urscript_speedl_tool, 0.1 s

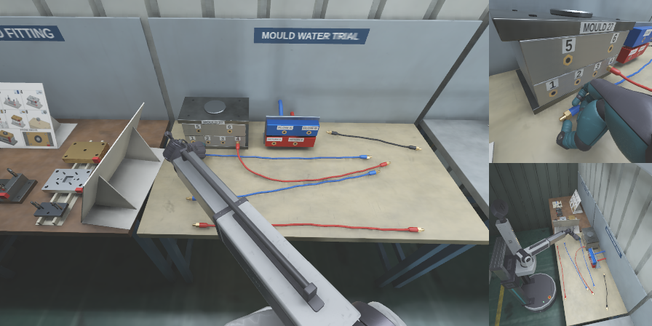R -237 793 768, -34 85 41, 83 6 56, 15, tips 17 24 104, 17 71 105, 6 36 86, -8 32 78, -18 32 70. Base. Camera 822, 0 75 66, 100 0 0

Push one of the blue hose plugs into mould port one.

speedl(in_tool([-0.008, 0.040, 0.067, -0.04, 0.02, -0.01]), a=5)
rq_move(214)
set_thumb([0.000, 0.000, 0.000])
set_index([0.000, 0.000, 0.000])
set_middle([0.000, 0.000, 0.000])
set_ring([0.000, 0.000, 0.000])
set_little([0.000, 0.000, 0.000])
set_base([0.000, 0.000, 0.00])
